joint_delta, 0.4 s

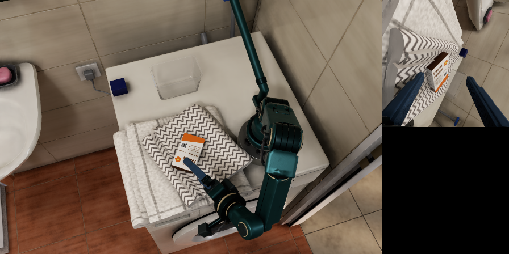R joints -62 39 104 -39 88 -128, 238 72 129, 26 -83 -50, 36 -40 85, 77. Camera 340 367 993, -13 -44 -89, -96 29 0

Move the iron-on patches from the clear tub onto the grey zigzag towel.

R514447393482617391503
